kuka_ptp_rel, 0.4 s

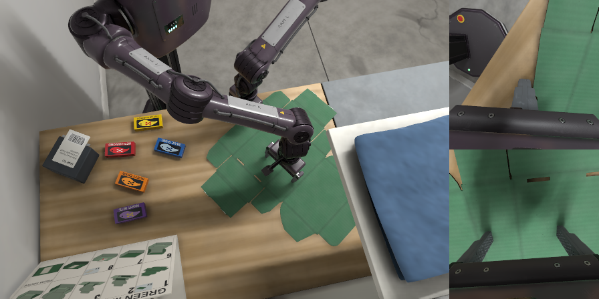R joints 91 -5 -122 44 -67 23 54, 604 -29 15, 0 0 -100, -100 2 0, 110. L joints 96 17 -114 110 -67 -2 90, 372 32 15, 0 0 -100, 100 -2 0, 0. Torso joints 752. Base. Camera 679 -381 1054, -23 24 -94, 71 71 1

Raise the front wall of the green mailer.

R: PTP_REL {A1 -0.04, A2 -0.06, A3 -0.05, A4 -0.14, A5 0.01, A6 0.07, A7 -0.06}
R: GRIP(110.0)
L: PTP_REL {A1 0.23, A2 -0.10, A3 -0.47, A4 0.10, A5 0.35, A6 -2.71, A7 0.10}
L: GRIP(0.1)
